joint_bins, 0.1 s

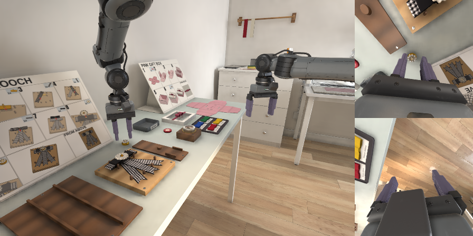R joints 15 -9 -32 78 6 -95 27, 464 12 74, 0 0 -100, 0 -100 0, 94. L joints 37 60 -55 55 -65 -11 84, 417 584 41, -1 0 -100, -16 99 0, 36. Torso joints 611. Base. Camera -258 499 344, 93 -16 -34, -17 -98 -1

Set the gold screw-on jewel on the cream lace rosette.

128 128 128 128 128 128 128 255 129 125 127 123 129 128 127 98 128 128 128 128
